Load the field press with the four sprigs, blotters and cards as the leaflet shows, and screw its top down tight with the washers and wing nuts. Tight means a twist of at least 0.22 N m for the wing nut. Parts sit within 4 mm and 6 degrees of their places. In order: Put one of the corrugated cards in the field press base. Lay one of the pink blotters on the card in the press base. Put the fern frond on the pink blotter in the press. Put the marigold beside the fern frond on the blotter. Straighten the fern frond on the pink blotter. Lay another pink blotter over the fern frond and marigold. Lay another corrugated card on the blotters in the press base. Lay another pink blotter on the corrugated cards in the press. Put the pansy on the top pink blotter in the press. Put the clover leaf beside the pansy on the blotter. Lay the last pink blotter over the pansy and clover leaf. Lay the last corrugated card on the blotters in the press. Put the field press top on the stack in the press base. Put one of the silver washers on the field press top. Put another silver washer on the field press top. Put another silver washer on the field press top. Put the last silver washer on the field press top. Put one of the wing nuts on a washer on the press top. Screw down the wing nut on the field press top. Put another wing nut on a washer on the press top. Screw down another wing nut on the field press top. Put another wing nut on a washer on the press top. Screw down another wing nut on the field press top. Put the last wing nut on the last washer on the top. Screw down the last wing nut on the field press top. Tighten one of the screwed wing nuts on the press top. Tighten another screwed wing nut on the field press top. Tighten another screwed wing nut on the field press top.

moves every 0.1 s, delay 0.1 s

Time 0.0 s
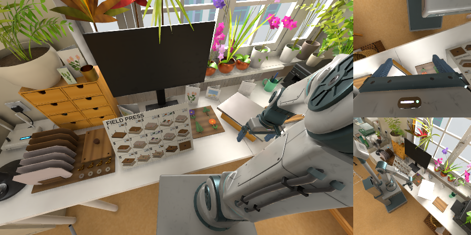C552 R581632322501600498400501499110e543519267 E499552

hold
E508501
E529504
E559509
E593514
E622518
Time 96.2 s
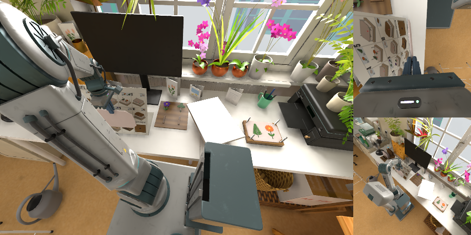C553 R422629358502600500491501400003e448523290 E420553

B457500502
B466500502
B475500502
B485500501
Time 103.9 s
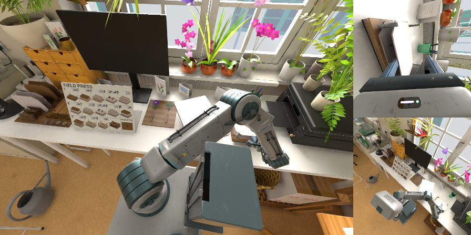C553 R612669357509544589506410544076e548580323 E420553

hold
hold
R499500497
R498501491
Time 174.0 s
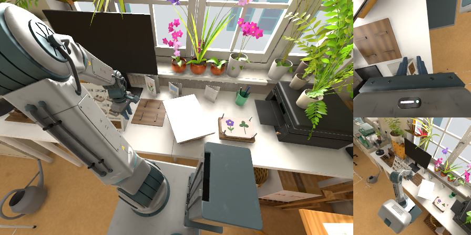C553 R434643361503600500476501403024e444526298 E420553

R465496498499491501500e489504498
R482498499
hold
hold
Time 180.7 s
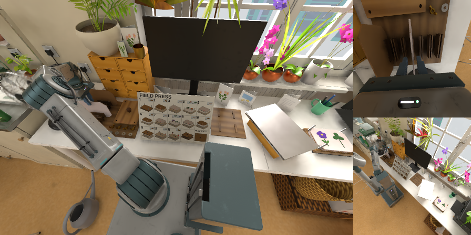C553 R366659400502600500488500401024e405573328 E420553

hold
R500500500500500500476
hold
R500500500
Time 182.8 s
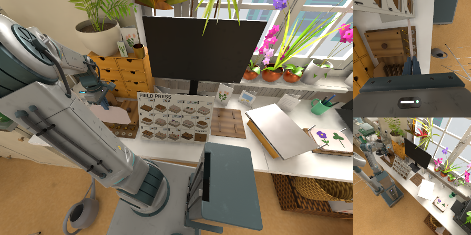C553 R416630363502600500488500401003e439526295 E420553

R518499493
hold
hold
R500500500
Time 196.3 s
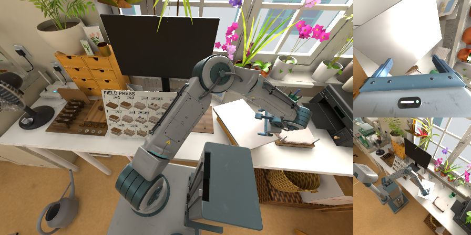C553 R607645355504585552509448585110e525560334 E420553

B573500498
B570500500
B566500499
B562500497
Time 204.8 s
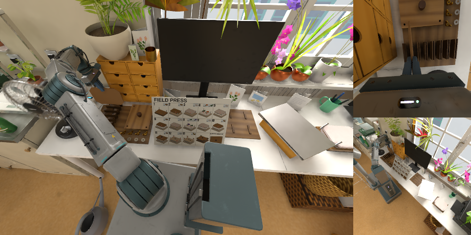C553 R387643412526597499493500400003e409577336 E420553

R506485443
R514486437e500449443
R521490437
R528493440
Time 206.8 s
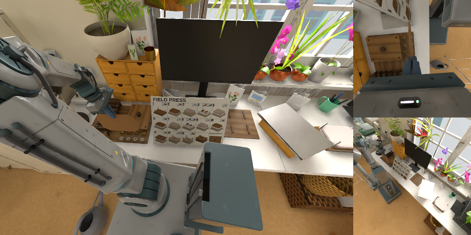C553 R426631351526596498493500400003e438525286 E420553

B468500501
R501500500 B461500502
B454500502
B448500502
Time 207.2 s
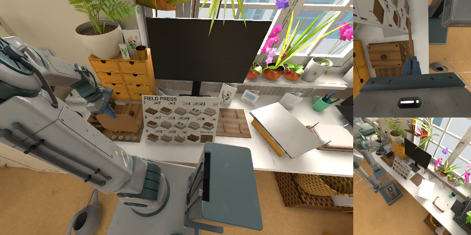C553 R426631351526596498493500400003e436525286 E420553

B443500502
B438500502
B434500502
B431500503
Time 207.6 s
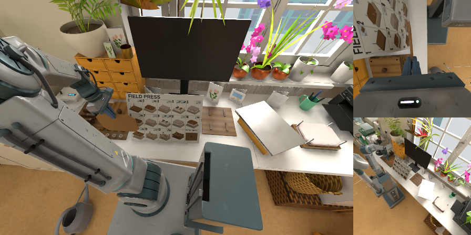C553 R426631351526596498493500400003e435525286 E420553

B428500503
B426500503
B424500503
B424500503
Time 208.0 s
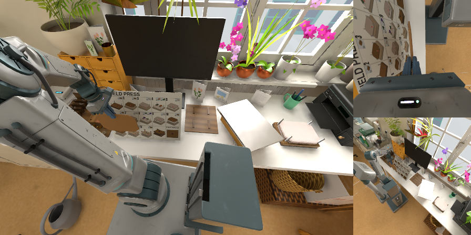C553 R426631351526596498493500400003e434525286 E420553

B424500503
B425500503
B427500503
B430500503
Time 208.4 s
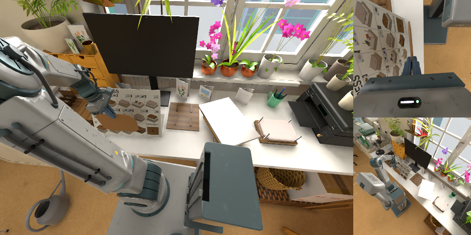C553 R426631351526596498493500400003e434525286 E420553

B433500502
B437500502
B442500502
B447500502
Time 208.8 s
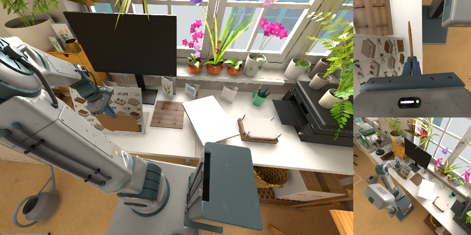C553 R426630351526597499493500400003e438525286 E420553

B452500502
B459500501
B466500501
B473500501
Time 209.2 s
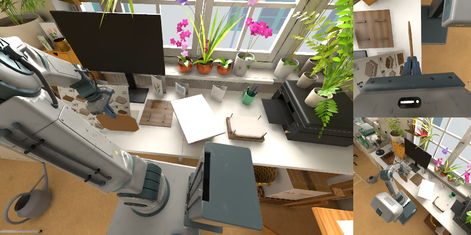C553 R426630351526597499493500400003e436525286 E420553

B479500501
B487500500
hold
hold
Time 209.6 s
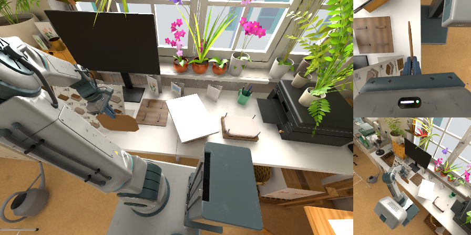C553 R426630351526597499493500400003e438525286 E420553

hold
hold
hold
hold
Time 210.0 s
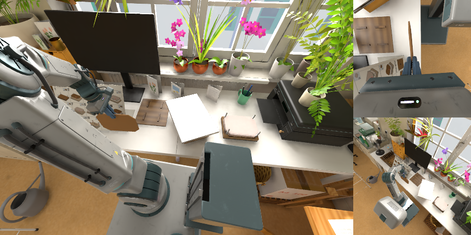C553 R426631351526596499493500400003e438525286 E420553

R511497506502504501500
R524495514505509501500
R541492524508515502500
R552491530509519503500
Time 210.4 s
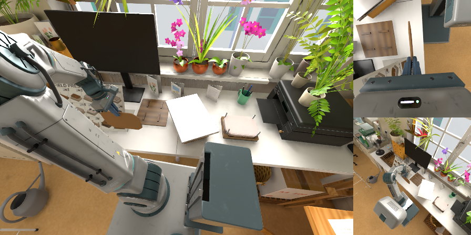C553 R435629357525597501482506402003e442524287 E420553

R559489532511522504500
R563488530512524505500
R563488526513525506500
R564490524513526507500e519496503
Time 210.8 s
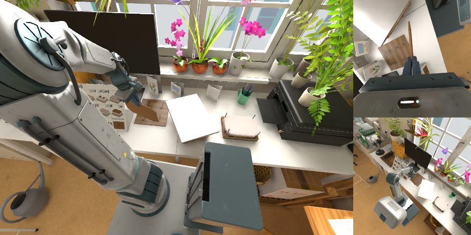C553 R457625367520598508454517413003e450522289 E420553

R566492523512528507500e513499507
R567494522512529508500e511500511
R568495518513530510500e513500513
R568496513513531512500
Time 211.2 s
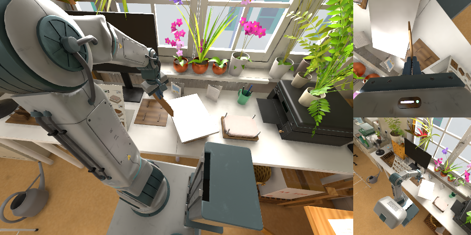C553 R484622376514597519421522442003e457521291 E420553

R566497509512531513500
R565498508512531513500
R565499506511531514500
R566500505510531516500
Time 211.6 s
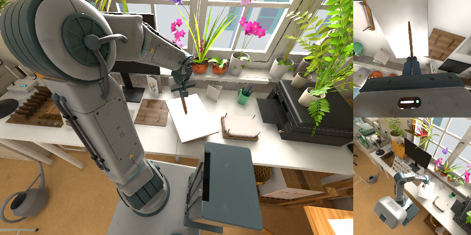C553 R510622380506595531402511486003e463522299 E420553

R566500504510530517500
R566501503510529518500
R564501499509529519500e529518538
R562502496508529520500e533520536
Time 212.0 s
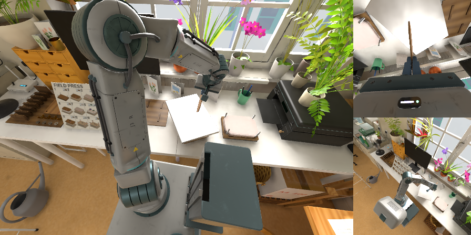C553 R537622381498591542405485528003e472526313 E420553

R561503493508529520500e539521532
R561506490508528521500
R560509485507527522500
R559511481506526523500
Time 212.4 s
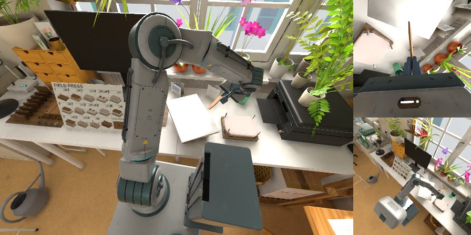C553 R562624379491584554433455559003e488535327 E420553

R557513475506526524500
R556515471506525525500
R553520471507522524500
R548525473508519522500
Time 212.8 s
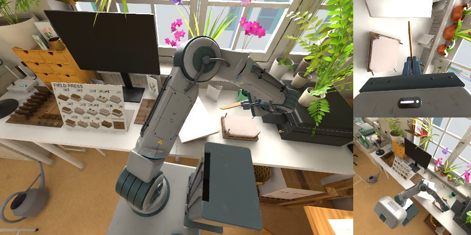C553 R586629369485575565477434571003e512547331 E420553

R535532479511514517500e550536490
R522537484515509511500e542534490
R510542489517505505500
R503542492516502500500
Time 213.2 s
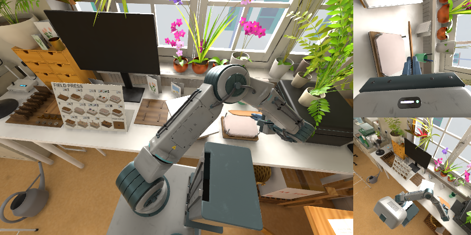C553 R599643361482558579505420560003e534562327 E420553

R500536494513500499500
R499526496510500499500
R500514497506500499500
hold
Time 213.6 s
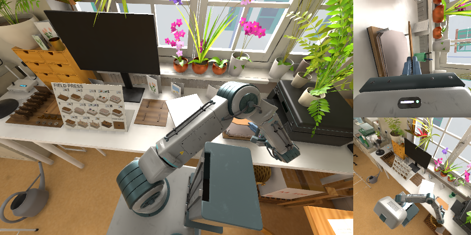C553 R599657358483543589505410544003e545574323 E420553

hold
hold
R500500500
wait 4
R499500500
hold
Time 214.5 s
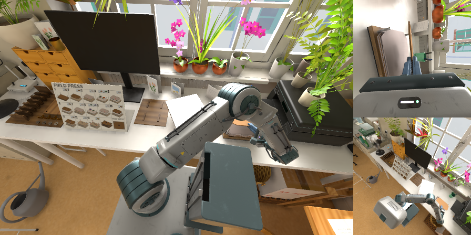C553 R599657358483543589505410544003e545574323 E420553

hold
hold
R499508503
R499516507
R500518509
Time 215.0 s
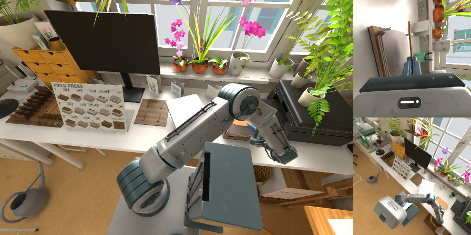C553 R599659359483543589505410544003e545575323 E420553

R501515509
R501510508
R501506507
R500503504
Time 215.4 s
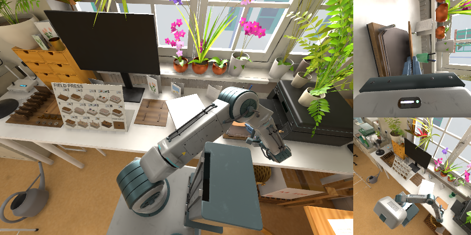C553 R599665362483543589505410544003e547579324 E420553

hold
R499500501
hold
R500500501500500500537
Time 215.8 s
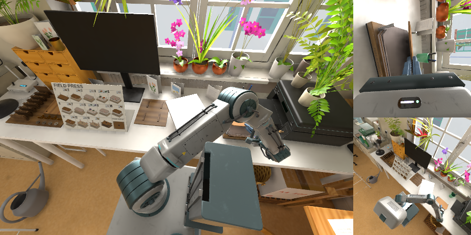C553 R599665363483543589504411544003e547580325 E420553

R500500501
hold
hold
R500500500500500500535
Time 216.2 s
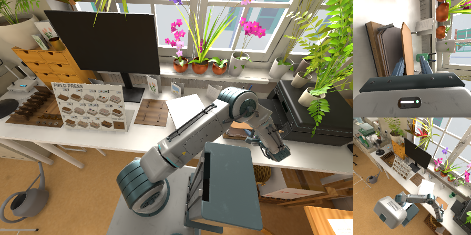C553 R599665363483543589504411544040e547580325 E420553

hold
hold
R500499499
R500499499500500500535
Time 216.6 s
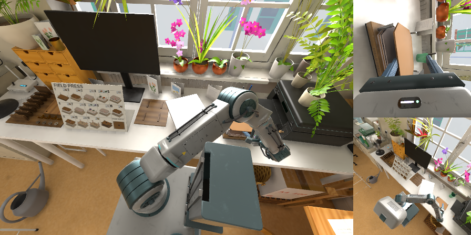C553 R599665363483543589504411544075e547580325 E420553

hold
hold
hold
R500501499
R501502494
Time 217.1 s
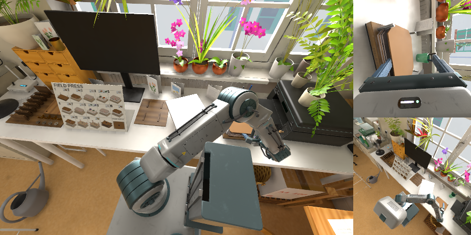C553 R599665363483543589504410544110e547580325 E420553

R501502489
R502497486497500501500
R502489485492500501500
R501476490484500501500e480475510
